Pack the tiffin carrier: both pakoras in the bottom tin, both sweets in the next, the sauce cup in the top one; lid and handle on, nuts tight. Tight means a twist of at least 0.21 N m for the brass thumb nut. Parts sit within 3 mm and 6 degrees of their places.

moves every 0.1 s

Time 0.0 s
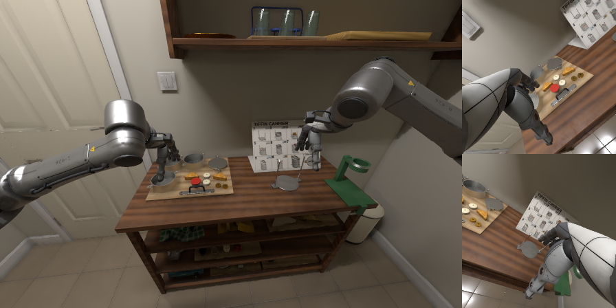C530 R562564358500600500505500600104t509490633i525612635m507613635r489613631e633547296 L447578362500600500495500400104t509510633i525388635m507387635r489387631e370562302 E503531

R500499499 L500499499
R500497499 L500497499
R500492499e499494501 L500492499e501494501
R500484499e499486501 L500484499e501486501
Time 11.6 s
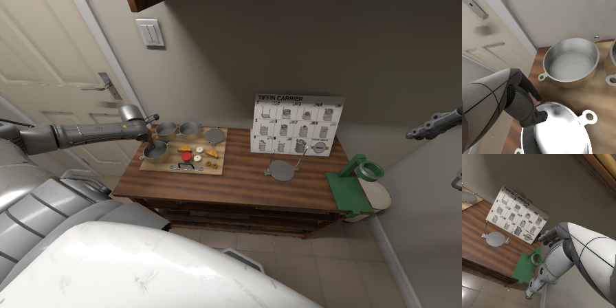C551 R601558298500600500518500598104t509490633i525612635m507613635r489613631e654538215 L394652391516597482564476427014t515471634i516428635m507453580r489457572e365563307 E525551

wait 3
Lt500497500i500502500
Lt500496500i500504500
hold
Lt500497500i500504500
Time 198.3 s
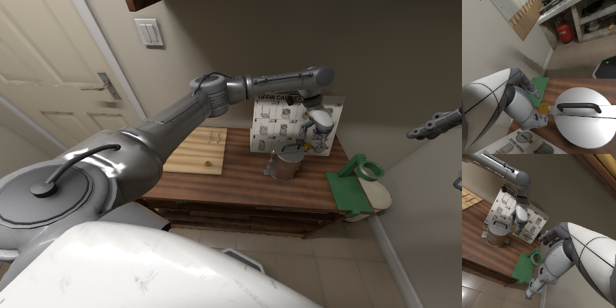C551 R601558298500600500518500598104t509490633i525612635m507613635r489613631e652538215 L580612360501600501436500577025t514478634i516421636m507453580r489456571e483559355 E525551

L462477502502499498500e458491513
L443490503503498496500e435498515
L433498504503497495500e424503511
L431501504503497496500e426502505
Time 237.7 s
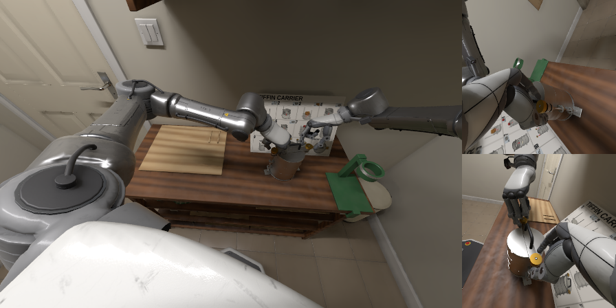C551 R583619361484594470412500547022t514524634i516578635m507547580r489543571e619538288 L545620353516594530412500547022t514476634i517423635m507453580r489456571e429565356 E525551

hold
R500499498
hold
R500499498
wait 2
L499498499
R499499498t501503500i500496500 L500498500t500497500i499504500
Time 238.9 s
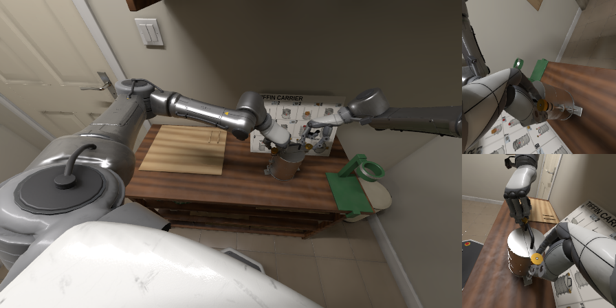C551 R583619360484594470412500548014t515529634i517573635m507547580r489543571e620537288 L545619354516594530412500548015t515471635i516428636m507453580r489456571e429564357 E525551

Rt500501500i500496500 L500499498500501500500t500494499i500505499m499500499
R500499498500503500500t501503500m500500501 L500499498500503500500t501491498i501508498m500500497r500500497
R500499498500507500500i500499500 L500499499500507500500t501492498m500500496
R500499498500513500500t500499500i500499500 L499499499500513500500t501491498i501508498r500500497
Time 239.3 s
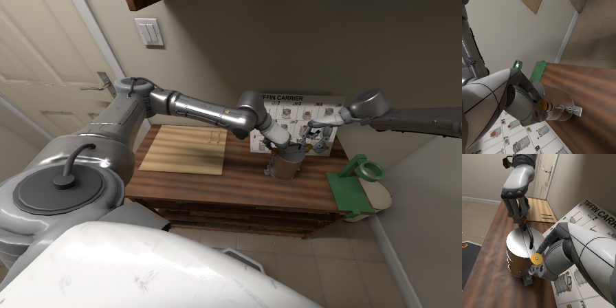C551 R583619360483594470414500551013t515530634i517571636m507547580r489543571e621537286 L545619354517594530414500551012t515469634i516430635m507453578r489456569e429563357 E525551

R501499497500522500500t500503499i500495499m500500499 L498499500500522500500t500491498m500500497r500500497
R501499496501529499500t501508498i501490498m500500497r500500497 L498499500500529500500t500491498i501509498m500500497r500500497
R502498496501533499500t501511498i501489497m500500496 L498499501500532501500t501490497i502510497m500500497r500500497
R502498497501534500500t500510498r500500497 L498499500500533501500t500489498i502512497m500500497r500499497
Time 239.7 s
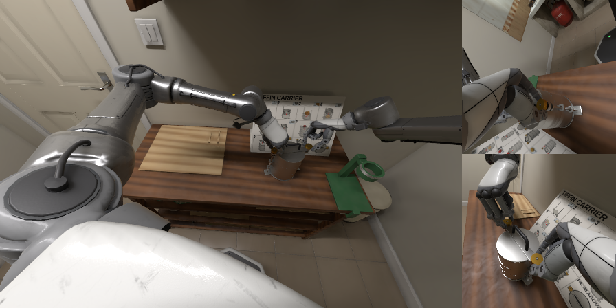C551 R583620360473594479440501580011t515531634i517570635m507547578r489543569e629530278 L545619354528594521440500580011t516468634i516429636m507453574r489456565e433555359 E525551

R501499497501534500500t500510498i501488497m500500497r500500497 L499499500500534501500t500490498m500500497r500499497
R501499497501534500500t500510498m500500497r500500497 L499499501499534500500t500490498m500500497r500499497
R501498496500533500500t500510498m500500497r500500497 L499499501499534500500t500489497m500500497
R500499496500533500500t501510498m500500497r500501497 L499499501500534501500t500489497m500500497r500499498
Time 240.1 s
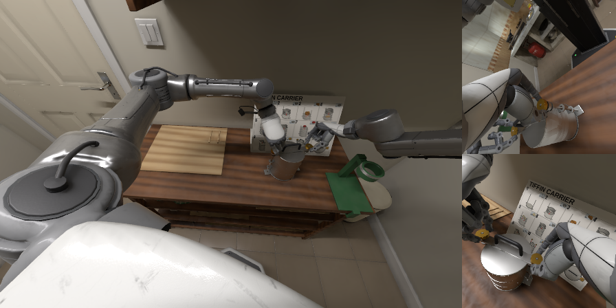C551 R583619360466594495486501599011t515531634i516569636m507547574r489544565e633523271 L545619354535593505486501599011t515469634i516430635m507452570r489455561e443559360 E525551

R499499496500533499500t500510497m500500497r500501497 L499499501501533501500t500489497m500499498
R499498497501534499500t500510497m500500497r500501497e493491505 L499499501501533501500t500489497r500499499e540500499
R499499497501534499500t500510498i502489497m500500497r500501498e497502505 L500499502501533501500t500489497i502511497
R498499496500533499500t500511497i502490497m500501497r500501498e500514506 L500499502501533501500t500489497
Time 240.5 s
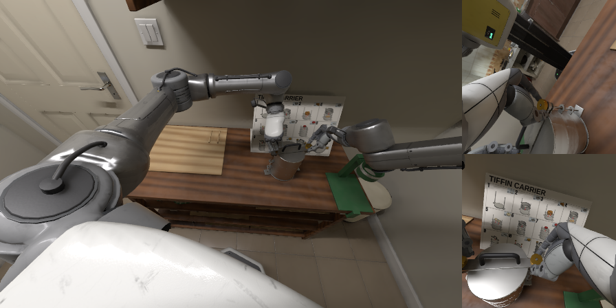C551 R583619359467594512534500594012t515530634i516568635m507547570r489545562e632520271 L545619354534593488534500594012t515469634i516430635m507452568r489454560e458560360 E525551

R498499496499533499500t500512497r500501499e499519509 L501499501501534501500t500489497
R497499497499531499500t500511497m500501498r500501499e496521513 L500499501502531501500t500489497
R498499498500520499500t500511497m500501499 L500499500502519501500t500489497
R498499499t500511497 L499499500501507501500t500489497
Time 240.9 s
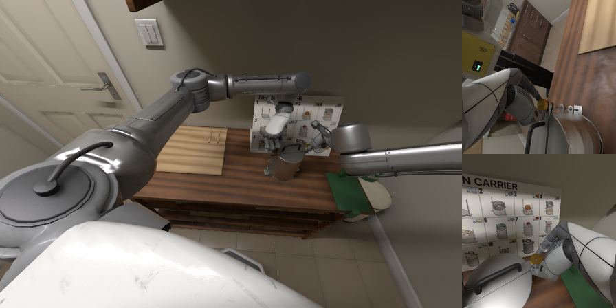C551 R583620359475594523569501573012t515530634i517568635m507548568r489546560e631527273 L545620354526594476569500573012t515468634i517430636m507452568r489454560e471559358 E525551

Rt500511497 Lt500493498i501508498
Rt500511497 Lt499496499i500505499m500500501r500500501
Rt500511497 Lt500494498i501506498m500500502r500501502
Rt500511497 Lt499495499i501505499r500501503
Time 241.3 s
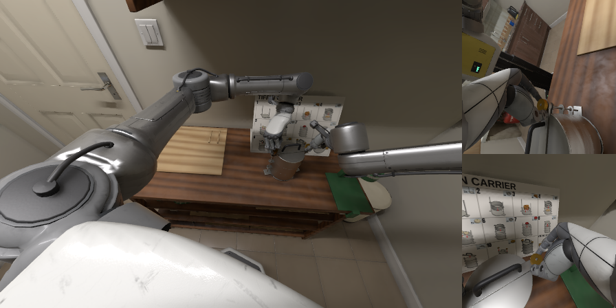C551 R583620359476594523569500572012t515530634i517569635m507549568r489546560e631527274 L545620354525594476569500572012t515469634i516429635m507452569r489454561e472559358 E525551

Rt500511497 Lt499495499m500501502
Rt500511497 Lt499496499m500501502
Rt500511497 Lt499496499i501506498r500500501
Rt500511497 Lt499496499
R499499500t500511498 Lt499495499
R498498501t500511498 Lt499495499
Rt500511497 L498499500t499495499
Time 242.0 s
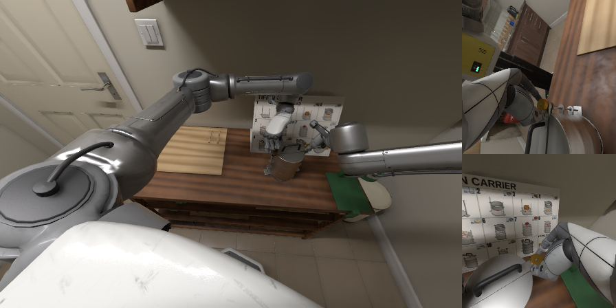C551 R583620359476594523569500572012t515530634i517568635m507549568r489546560e631527274 L545620355525594476569500572012t515469634i517429635m507453572r489455564e472559358 E525551

Rt501512497 Lt499496499
Rt500512497 Lt499496499
Rt500511497 Lt499495499
Rt500506499i500495499 Lt499498500i500503500
Rt500499500i500499500 Lt500499500i500499500
Ri500501500 Lt500501500
R499499499500499500500
Rt500499500i500501500 L499499499500499500500t500501500i500499500
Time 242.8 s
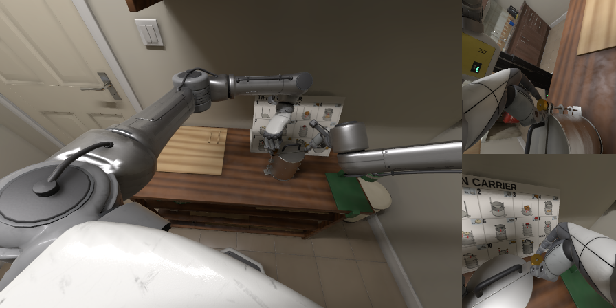C551 R583620359475594523569500572015t515528634i517570636m507549568r489546560e631527274 L545620355525594476569500572014t515470634i516428635m507453572r489455564e471559358 E525551

R499500499500499500500i500501500 L499499499t500501500i500499500
R500499499500496500500t499495500i500505500m500500501r500500501 L499499499500496500500t499505500i500495500
R500499499500490500500i500507500m500499506r500498505 L498499499500490500500m500500504r500501504
R501499500500479500500m500498508r500499506 L498499498500479500500t499504500m499500506r500501505
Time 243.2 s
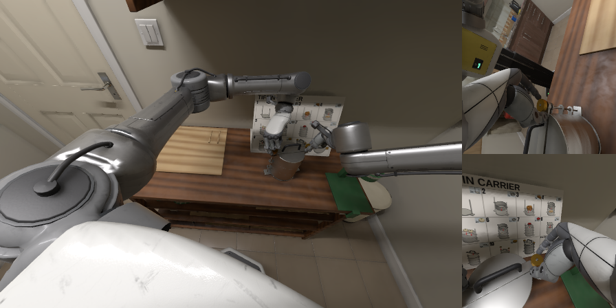C551 R583620359474594521564500577021t514525634i517575636m507548569r489546562e632527273 L545620355526594478564500577020t514474634i516424635m507453572r489455565e469559358 E525551

R500499501500466500500t500499500m500498508r500499506e510498486 L497500497500466500500m499500506r500501505e464504505
R501499502500457501500m500500506r500499506 L497500496500457499500m500500505r500501504
R500498502500454501500m500500504 L497498496500454499500m500500502e451500503
R500498503501453501500r500499503 L498498496499453499500m500500502e450498500
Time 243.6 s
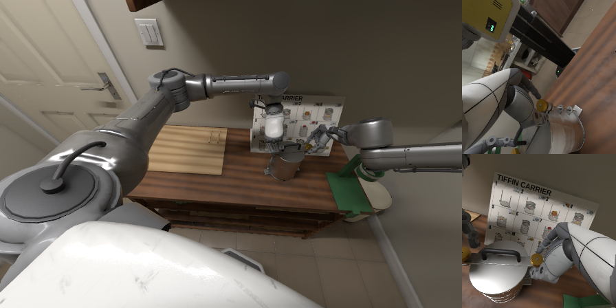C551 R583620360467594503512501599023t514524634i517578636m507547578r489544570e634524269 L545619354533594497512499599022t514476634i517422635m507453579r489456571e451559360 E525551

R499497503501453501500m500500502 L498499497499453499500e454495498
R500498502500453501500r500500501e474498532 L499500497500453499500
R499498502500453501500e476516533 L500499497500453499500
R498498502500454501500e480533531 L501499496500454498500e472498496
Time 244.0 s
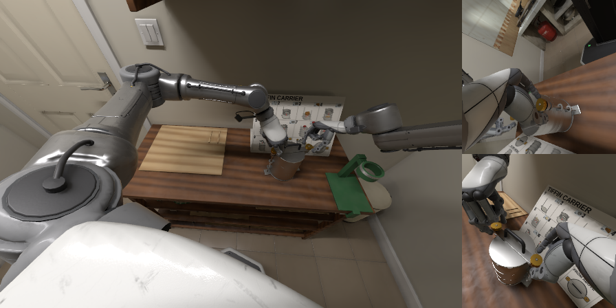C551 R583619360471594482446500584023t514524634i517578636m507547580r489544571e626523279 L545620355527594519446498584022t514476634i517422635m507453580r489457571e435554359 E525551

R498499501499456500500e480544530 L502499494500457498500e478523493
R498499500499464500500e480542527 L502498494500465497500e488533493
R499500499499480500500 L501498497501480497500
L500499498501493498500
